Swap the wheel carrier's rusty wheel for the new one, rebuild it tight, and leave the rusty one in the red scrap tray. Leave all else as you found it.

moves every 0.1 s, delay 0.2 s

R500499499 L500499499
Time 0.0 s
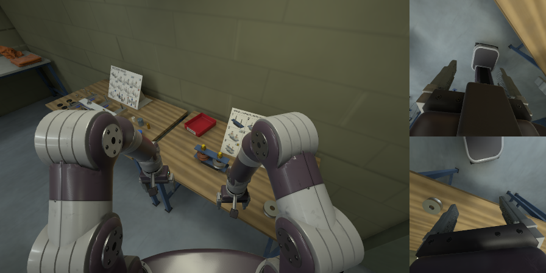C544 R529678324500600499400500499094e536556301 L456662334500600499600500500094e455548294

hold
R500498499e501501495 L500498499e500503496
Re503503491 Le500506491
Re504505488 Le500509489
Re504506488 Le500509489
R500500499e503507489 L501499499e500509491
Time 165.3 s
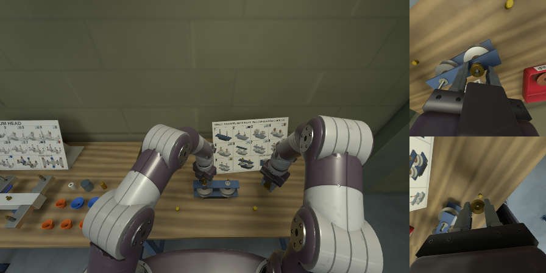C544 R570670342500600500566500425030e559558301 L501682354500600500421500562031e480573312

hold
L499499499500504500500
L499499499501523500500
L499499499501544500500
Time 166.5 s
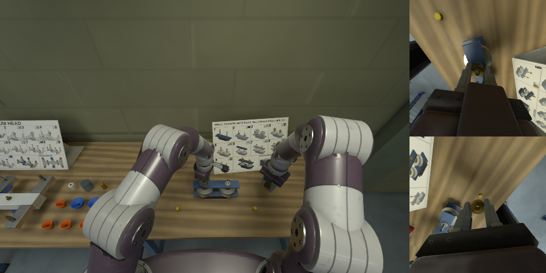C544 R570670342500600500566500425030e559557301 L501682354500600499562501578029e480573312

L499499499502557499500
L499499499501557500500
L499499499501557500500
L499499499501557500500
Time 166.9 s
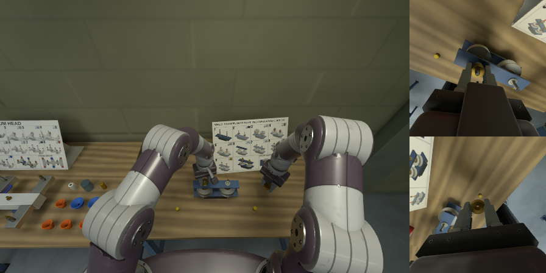C544 R570670342500600500566500425030e559557301 L501682354500600500600500507029e480573312

L499499499501557500500
L499499499501557500500
L499499499501558500500
L499499499501558500500
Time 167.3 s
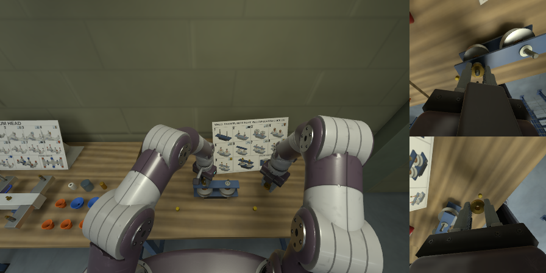C544 R570670342500600500566500425030e559557301 L501682354500600499572500431029e480573312

L499499499501557500500
L499499499501557500500
L499499499501557499500
L499499499501557499500
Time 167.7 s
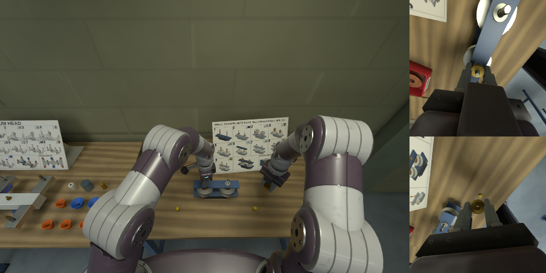C544 R570670342500600500566500425030e559557301 L501682354500600499497499400029e480573312

L499499499502557499500
L499499499502557499500
L499499499502558499500
L499499499501558499500
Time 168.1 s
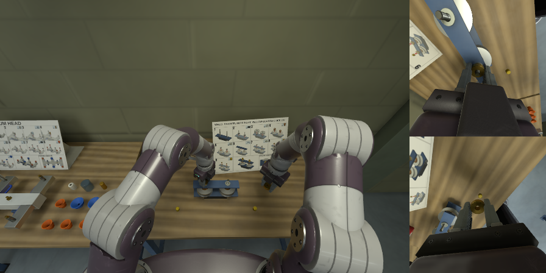C544 R570670342500600500566500425030e559557301 L501682354500600499424499435029e480573312

L499499499501557499500
L499499499501553499514
L499499499501534499500
L499499499501513499500
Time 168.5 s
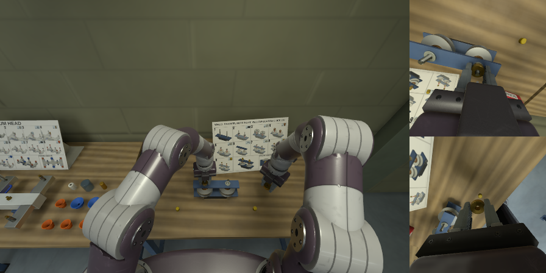C544 R570670342500600500566500425030e559557301 L501682354499600499401500512034e480573312

hold
L499499499500496500500
L499499500500476500500
L499499500500455500500
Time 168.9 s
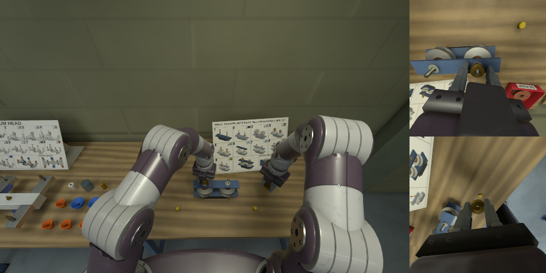C544 R570670342500600500566500425030e559558301 L501682354500600500402500521043e480573312

L499499499500445499500
L499499498500443499500
L499499499499443500500
L499500499499443500500
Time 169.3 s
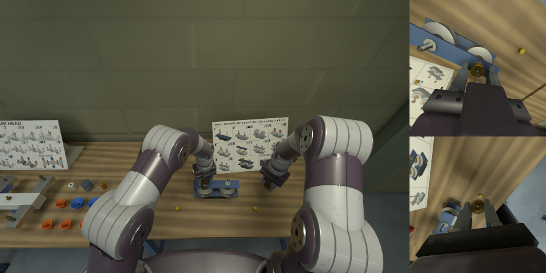C544 R570670342500600500566500425030e559558301 L501682354501600500413501451043e480573311

L500500499500443500500
L500499499500443500500
L499499499499443500500
L499499499499443499500
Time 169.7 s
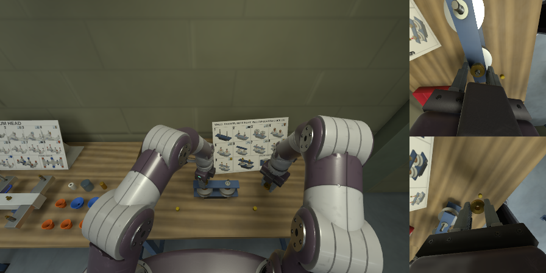C544 R570670342500600500566500425030e559558301 L501682354500600500478500402043e480573312

L499499499500443499500
L499499499500443500500
L499499499499443500500
L499499499499443499500
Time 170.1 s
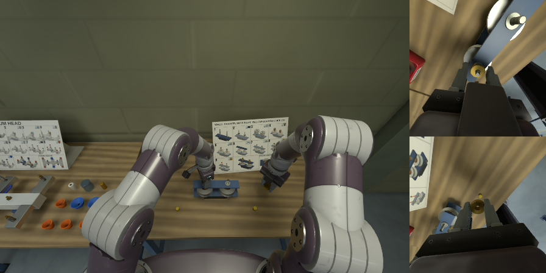C544 R570670342500600500566500425030e559558301 L501682354500600500557500418043e480573312

L499499499500443499500
L499499499500443500500
L500499499499443500500
L500499499499443499500
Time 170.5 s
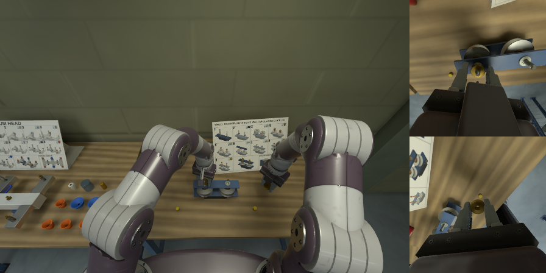C544 R570670342500600500566500425030e559558301 L500682354500600500599500487043e480573312

L499499499500443499500
L499499499500443500500
L499499498500443500500
L499499498500444499500
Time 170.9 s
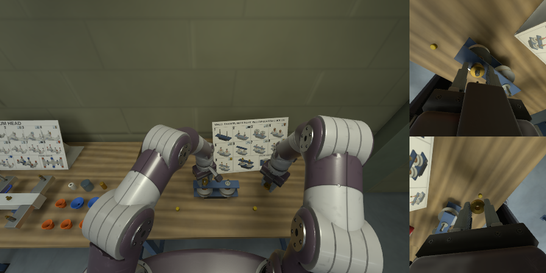C544 R570670342500600500566500425030e559558301 L501682354500600500576500565043e480573312

L499499499500444499500
L499500499499443499500
L499500499499443500500
L499499499500443500500
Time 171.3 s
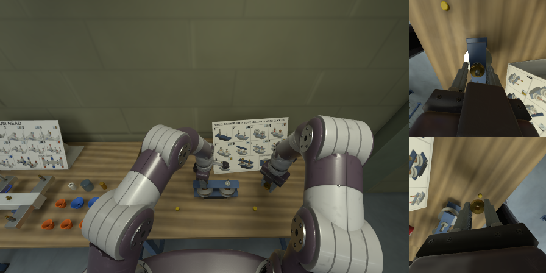C544 R570670342500600500566500425030e559558301 L501682354500600500503500600043e480573312

L500499499500443500500
L500499499500446499500
L499499499500466500500
L499499499500487500500
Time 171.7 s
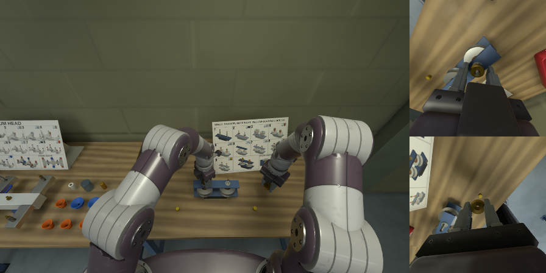C544 R570670342500600500566500425030e559558301 L501682354500600500429500571043e480573312

L499499499
hold
L499499499500501500460
L499499499500501500460
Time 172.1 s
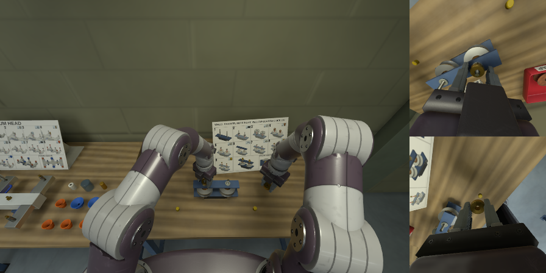C544 R570670342500600500566500425030e559558301 L501682354500600500421500562043e480573312

L499499499500500500469
hold
L499499499500504500500
L499499499501523500500
L499499499501544500500
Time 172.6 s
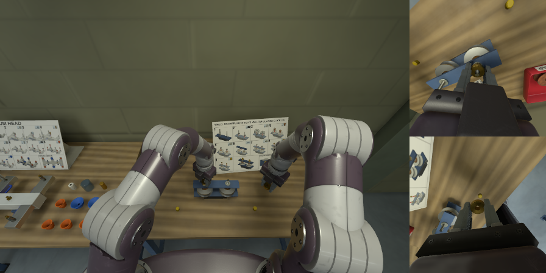C544 R570670342500600500566500425030e559558301 L501682354500600500422500563030e480573312

L499499499501555500500
L499499499501557501500
L499499499501557501500
L499499499501558500500
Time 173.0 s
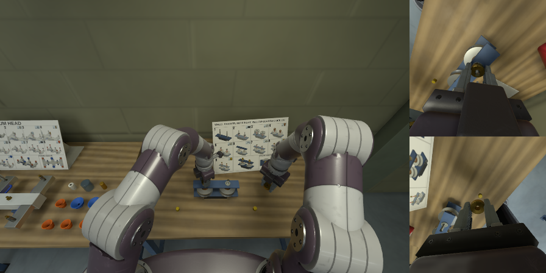C544 R570670342500600500566500425030e559557301 L501682354501600500474500596030e480573312

L499499499501558500500
L499499499501557500500
L499499499501557500500
L499499499501557500500
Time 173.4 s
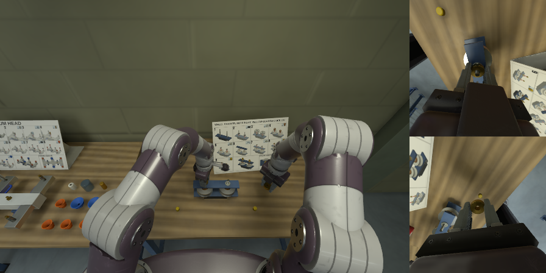C544 R570670342500600500566500425030e559557301 L501682354500600500554500584030e480573312

L499499499501557500500
L499499499501557500500
L499499499501557500500
L499499499501557500500
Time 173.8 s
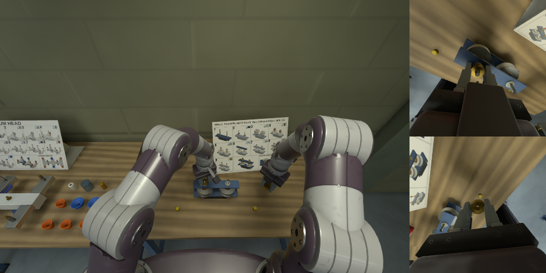C544 R570670342500600500566500425030e559557301 L501682354500600499599500516030e480573312

L499499499501557500500
L499499499501557500500
L499499499501557500500
L499499499501557500500
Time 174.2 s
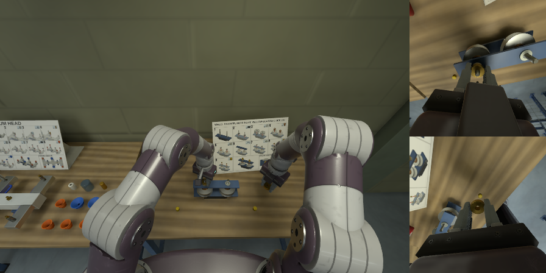C544 R570670342500600500566500425030e559557301 L501682354500600500578500438030e480573312

L499499499501557500500
L499499499501557501500
L499499499501557501500
L499499499501557500500
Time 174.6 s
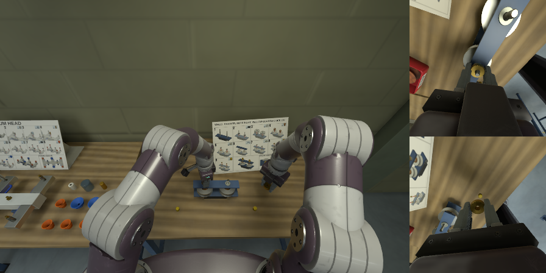C544 R570670342500600500566500425030e559557301 L501682354501600499507499400030e480573312

L499499499501557500500
L499499499502557500500
L499499499502557500500
L499499499501557500500
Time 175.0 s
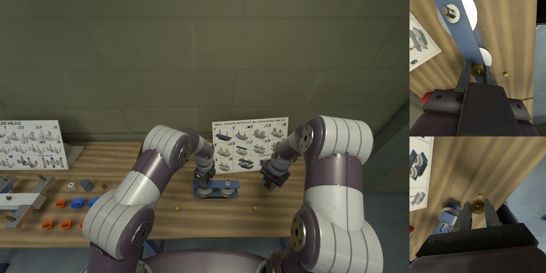C544 R570670342500600500566500425030e559557301 L501682354500600499430499428030e480573312

L499499499501557500500
L499499499501553500513
L499499499500534500500
L499499499500513499500
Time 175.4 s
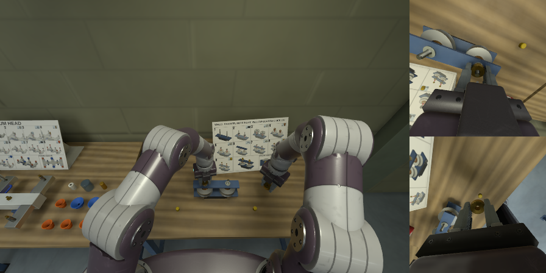C544 R570670342500600500566500425030e559558301 L501682354500600500400500503030e480573312

hold
L499499499500496500500
L499499499500476500500
L499499499500455500500
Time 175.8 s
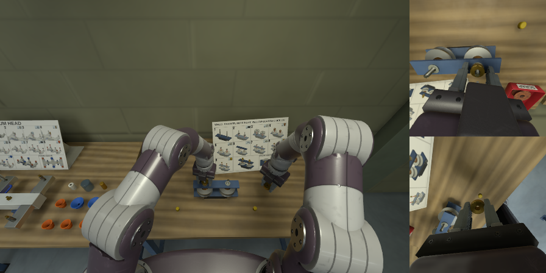C544 R570670342500600500566500425030e559558301 L501682354500600500403500523043e480573312

L499499499500445500500
L499499499499443500500
L499499499499443499500
L499500499500443499500
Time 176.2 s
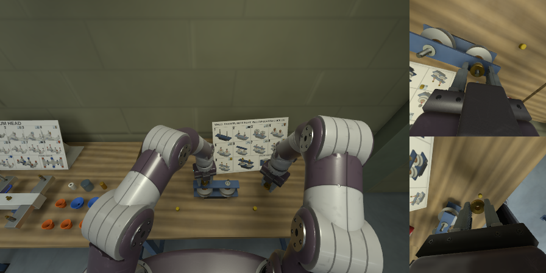C544 R570670342500600500566500425030e559558301 L501682354500600500408500461043e480573312

L499500499500443500500
L499499499499443500500
L500499499499443500500
L500499499500443500500
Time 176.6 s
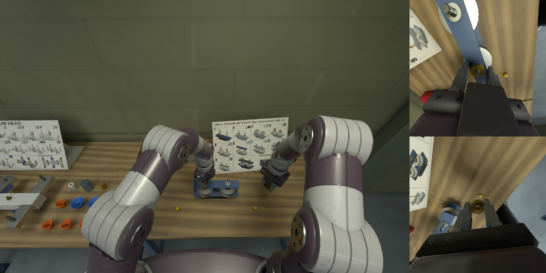C544 R570670342500600500566500425030e559558301 L501683354500600500468500405043e480573312

L499499499500443500500
L499499499499443499500
L499499499499443499500
L499499499500443500500
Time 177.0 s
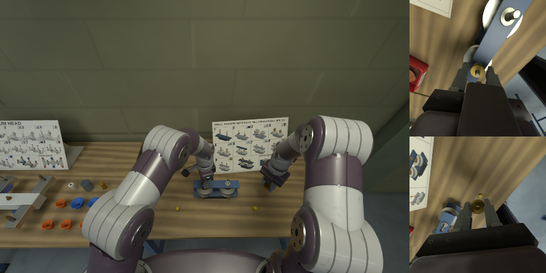C544 R570670342500600500566500425030e559558301 L501682354500600500548500412043e480573312

L499499499500443500500
L499499499500443499500
L499499499499443499500
L499499499499443499500
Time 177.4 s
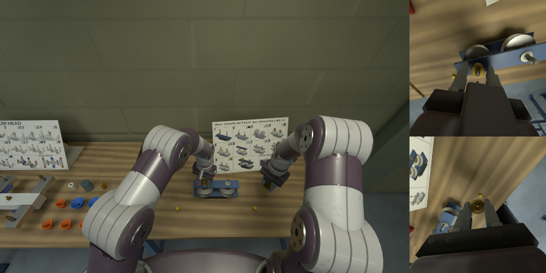C544 R570670342500600500566500425030e559558301 L501682354500600500597500477043e480573312

L499499499500443500500
L499499499500443500500
L500499499500443499500
L500499499500443499500
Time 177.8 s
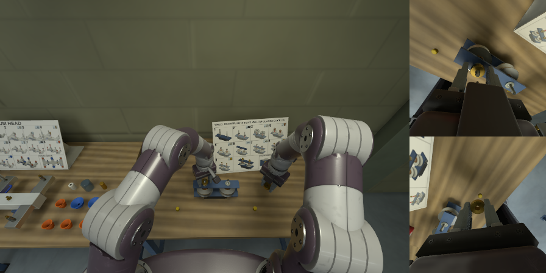C544 R570670342500600500566500425030e559558301 L500682354500600500582500557043e480573312

L499499499499443500500
L499499499499443500500
L499499499500443499500
L499499499500443499500
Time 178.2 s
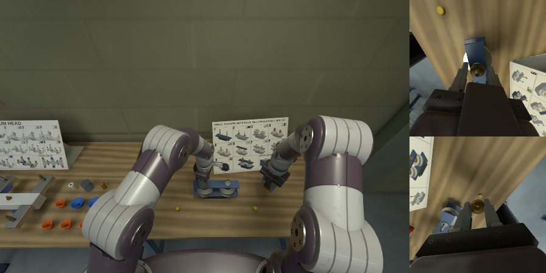C544 R570670342500600500566500425030e559558301 L501682354500600499513501599043e480573312

L499499499500444500500
L499499499500447500500
L500499499500466500500
L499499499500487500500
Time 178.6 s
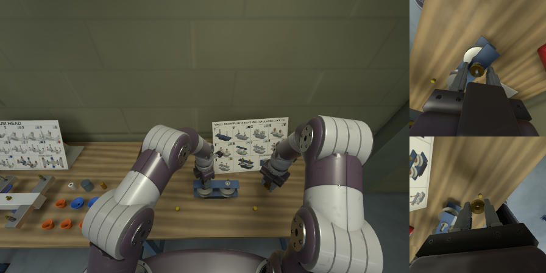C544 R570670342500600500566500425030e559558301 L501682354500600500436500577043e480573312

hold
hold
L500499499500500500460
L500499499500500500460
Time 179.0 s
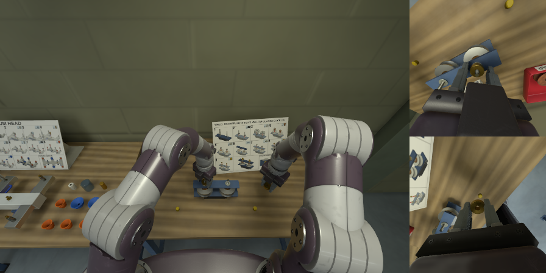C544 R570670342500600500566500425030e559558301 L500682354500600500422500562043e480573312

L500500499500500500460
L499500499500500500490
L499500499500504500490
L499500499500524500490
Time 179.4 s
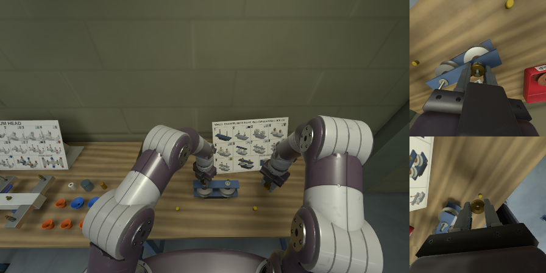C544 R570670342500600500566500425030e559558301 L501682354500600500422500562031e480573312

L499500499501544500500
L499500499501555500500
L499500499501557500500
L499500499501557500500
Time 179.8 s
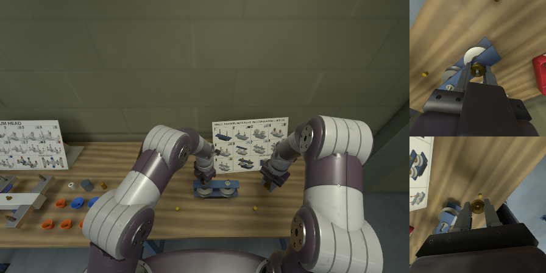C544 R570670342500600500566500425030e559558301 L501682354500600500455500589031e480573312

L499500499501557500500
L499500499501557500500
L499500499502557500500
L499500499502557500500
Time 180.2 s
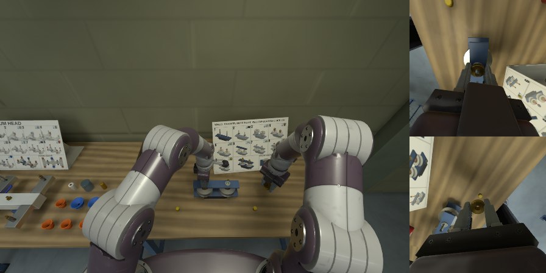C544 R570670342500600500566500425030e559558301 L501682354500600499536501593031e480573312

L499500499501557500500
L499500499501557500500
L499500499501557500500
L499500499501557500500
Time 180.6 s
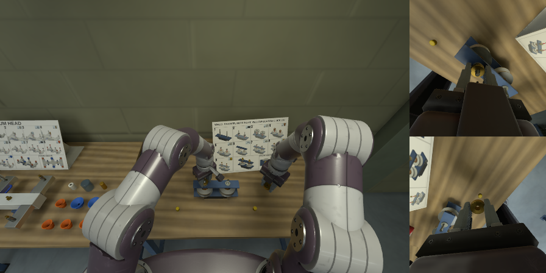C544 R570670342500600500566500425030e559558301 L501682354500600500593500537031e480573312

L499500499501557500500
L499500499501557500500
L499500499501557500500
L499500499501557500500
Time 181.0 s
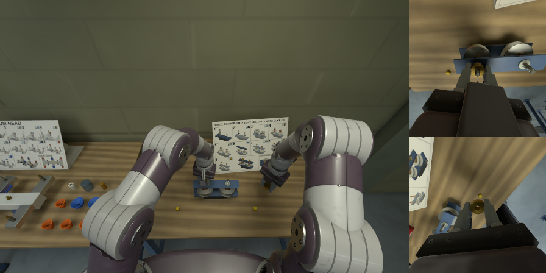C544 R570670342500600500566500425030e559558301 L501683354500600500589500455031e480573312

L499500499501557501500
L499500499501557501500
L499499499501557501500
L499499499501557500500
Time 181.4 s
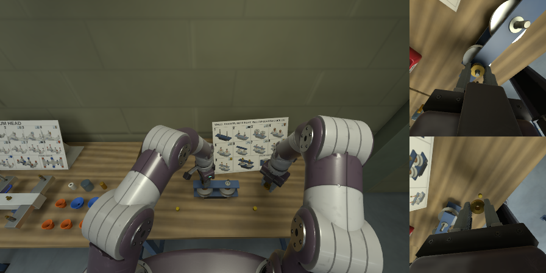C544 R570670342500600500566500425030e559558301 L501683354500600499527499404031e480573312

L499499499502557500500
L499499499502557500500
L499499499502557500500
L499499499501557500500
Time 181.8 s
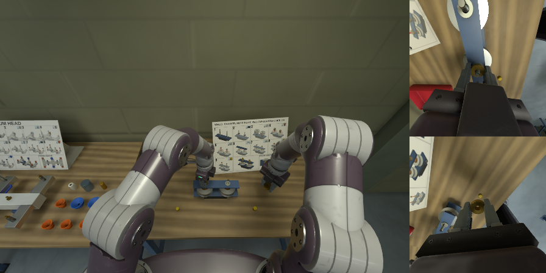C544 R570670342500600500566500425030e559557301 L501683354500600499447499415031e480573312

L499499499501557500500
L499499499501557500500
L499499499501553499512
L499499499501534499500
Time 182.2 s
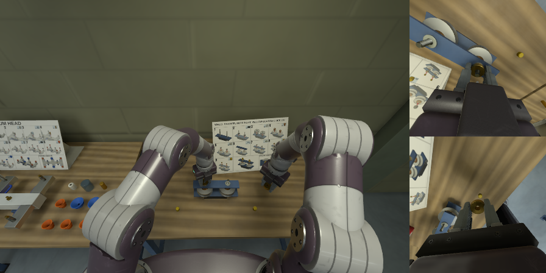C544 R570670342500600500566500425030e559557301 L501683354500600500402500482031e480573312

L499499499500513500500
L499500499500502500500
L500500499500496500500
L499499499500476500500
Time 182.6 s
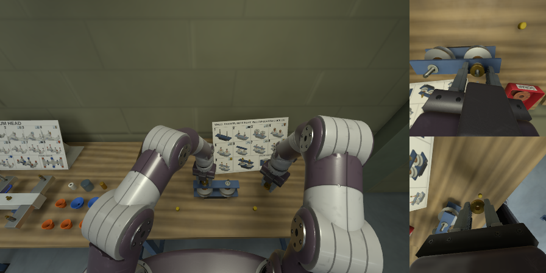C544 R570670342500600500566500425030e559557301 L501683354500600500403500523043e480574312

L499499499500456500500
L499499499500445500500
L499499499500443499500
L499499499500443499500
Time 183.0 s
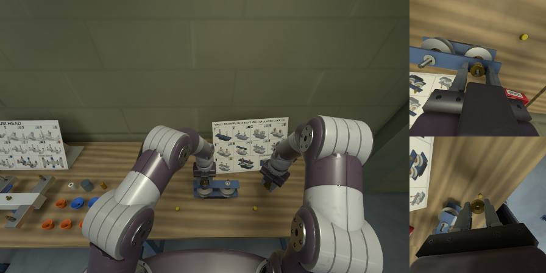C544 R570670342500600500566500425030e559558301 L501683354500600500402500481043e480574312

L499499499499443500500
L500499499499443500500
L500499499500443500500
L499499499500443500500
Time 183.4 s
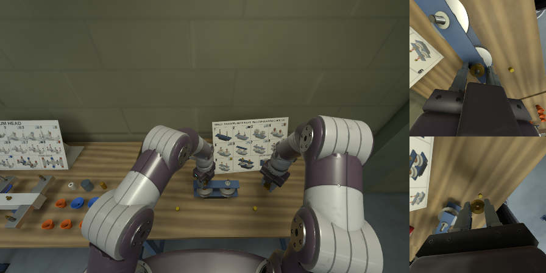C544 R570670342500600500566500425030e559558301 L501683354500600500449500414043e480573312

L499499499499443499500
L499499499499443499500
L499499499499443500500
L499499499500443500500
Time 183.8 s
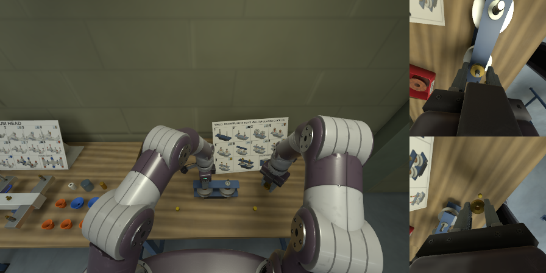C544 R570670342500600500566500425030e559558301 L501683354500600500529500404043e480573312

L499500499500443500500
L499500499499443499500
L500499499499443499500
L499499499500443500500
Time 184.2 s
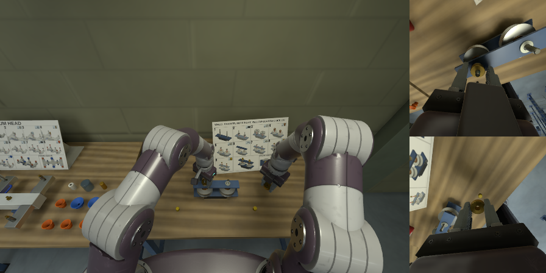C544 R570670342500600500566500425030e559558301 L501683354500600500591500458043e480574312

L499499499500443500500
L499499499500443499500
L499499499500443499500
L499499499499443500500
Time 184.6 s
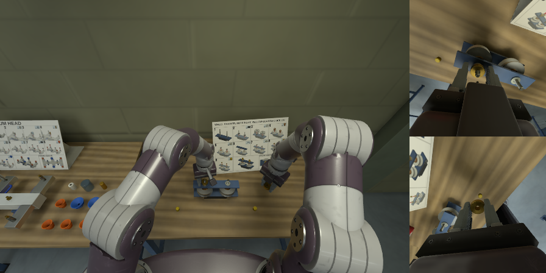C544 R570670342500600500566500425030e559558301 L501683354500600500592500538043e480573312

L500499499499443500500
L500499499500443499500
L499499499500447499500
L499499499500466500500
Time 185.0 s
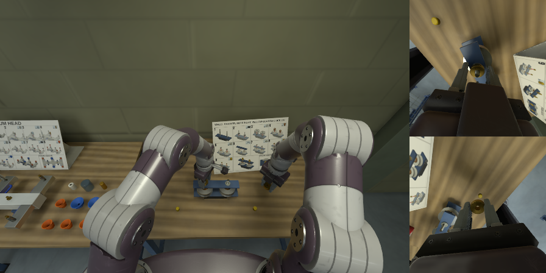C544 R570670342500600500566500425030e559558301 L501683354500600499533501594043e480574312

L499499499
hold
hold
L499499499500500500460
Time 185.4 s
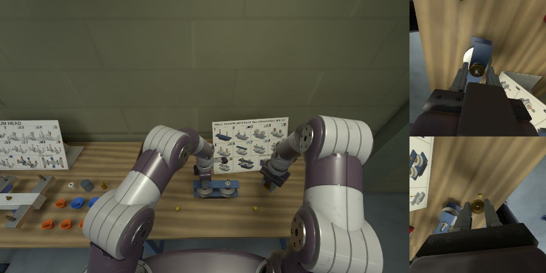C544 R570670342500600500566500425030e559558301 L501683354500600500493500600043e480573312

L499499499500500500460
L499499499500500500469
hold
L499499499501511500500
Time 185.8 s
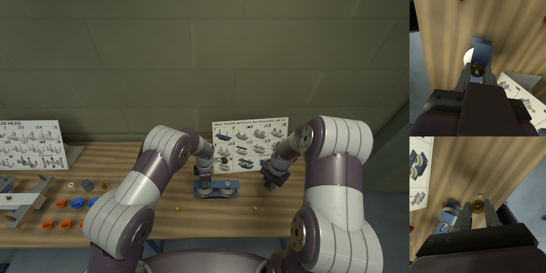C544 R570670342500600500566500425030e559558301 L501683354500600500493500600031e480574312

L499499499501530500500
L499499499501543500500
L499499499501548500500
L499499499501549500500
